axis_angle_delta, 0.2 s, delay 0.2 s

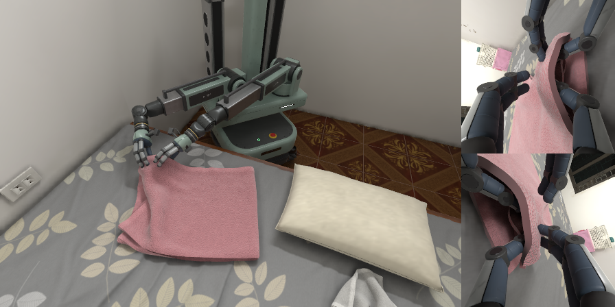R 386 -682 79, 95 -12 -30, 22 -44 87, 3, tips 0 -14 147, 12 6 147, -12 6 148. L 417 -627 91, 32 -90 -31, -45 14 -88, 26, tips 0 22 146, 12 -21 146, -12 -21 147. Camera 1068 -612 775, -63 28 -73, 39 92 1

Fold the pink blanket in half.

right position: 0.0 0.3 1.6; rotation: -0.93 -0.25 0.26 13.4; gripper: 0.0; thumb: 0.0 1.5 -0.7; index: 0.0 -0.9 -0.4; middle: 0.0 -1.1 -0.5
left position: -0.4 0.2 1.4; rotation: -0.02 -0.97 -0.25 13.8; gripper: 2.6; thumb: 0.0 0.0 0.0; index: 0.0 -0.1 0.0; middle: 0.0 -0.1 0.0
